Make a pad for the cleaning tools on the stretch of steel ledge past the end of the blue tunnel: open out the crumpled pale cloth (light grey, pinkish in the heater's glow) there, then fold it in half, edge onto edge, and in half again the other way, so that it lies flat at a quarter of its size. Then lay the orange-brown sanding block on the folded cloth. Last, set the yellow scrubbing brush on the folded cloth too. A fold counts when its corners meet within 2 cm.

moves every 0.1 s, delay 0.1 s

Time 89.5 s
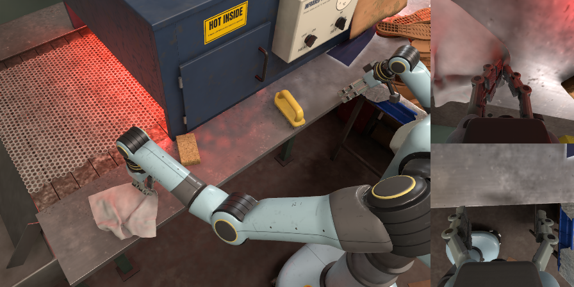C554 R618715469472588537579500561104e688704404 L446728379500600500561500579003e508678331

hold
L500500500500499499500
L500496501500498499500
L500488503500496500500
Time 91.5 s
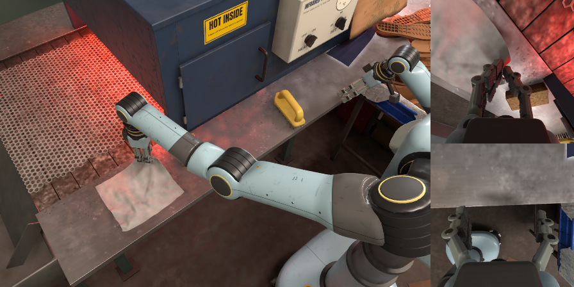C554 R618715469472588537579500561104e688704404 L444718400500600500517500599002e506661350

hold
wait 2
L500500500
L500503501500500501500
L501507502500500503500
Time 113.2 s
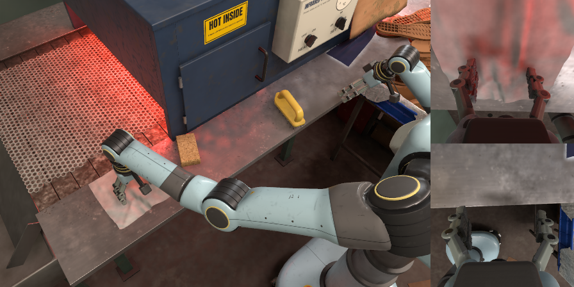C554 R618715469472588537579500561104e688704404 L436729378500600500580500561082e503669335

L506502486
L508502483
L508502482
L507502483
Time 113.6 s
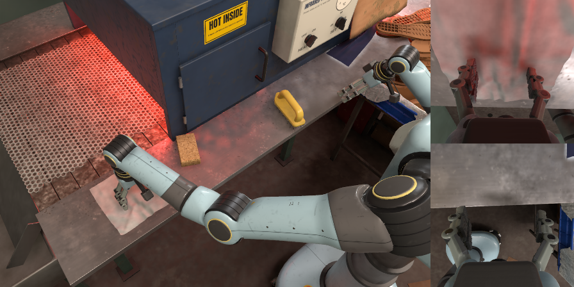C554 R618715469472588537579500561104e688704404 L438729373500600501580500561082e505674328

L506502487
L505502490
hold
L501502497
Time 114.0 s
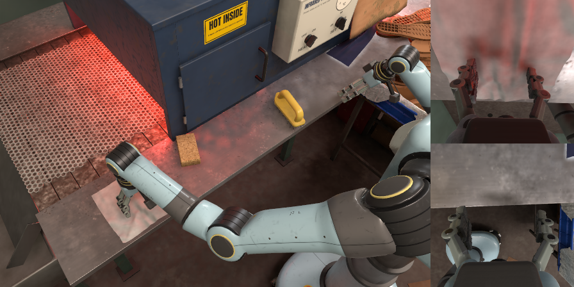C554 R618715469472588537579500561104e688704404 L441729368500600501580500561082e506678321

hold
hold
L500498499
L499492498499500500490
L496483497
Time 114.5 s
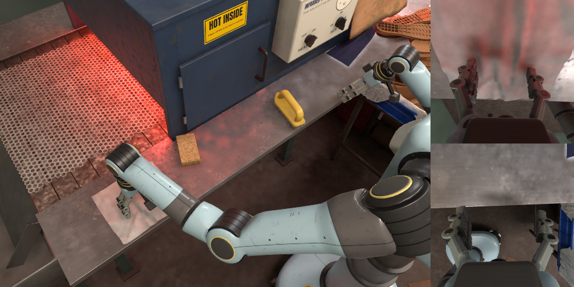C554 R618715469472588537579500561104e688704404 L441728367500600500580500561082e506678321

L494476495500500500475
L488473492
L482473489500500500472
L480475488
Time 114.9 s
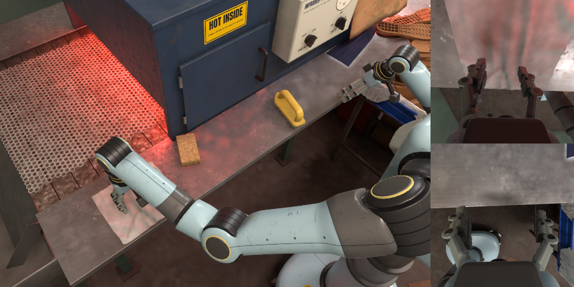C554 R618715469472588537579500561104e688704404 L437718364500600500580500561054e503674320

L481477488500500500480
L486483491
L492489494
L497495497
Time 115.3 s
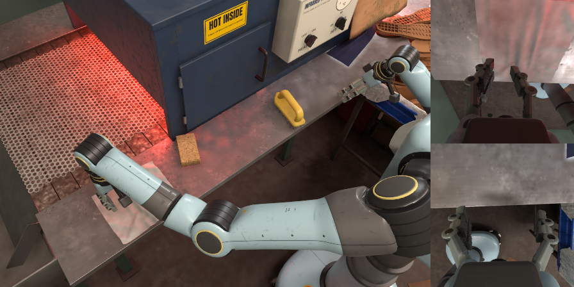C554 R618715469472588537579500561104e688704404 L430710360500600500580500561030e498667320

hold
hold
L498503499500500500503
L495508497500500500495
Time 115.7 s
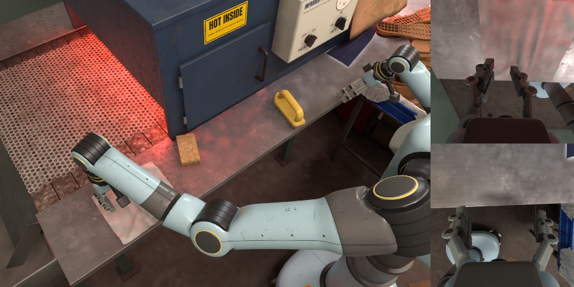C554 R618715469472588537579500561104e688704404 L429709360500600500580500561030e497666320

L491515494
L488520492500500500489
L487523492
L488523493
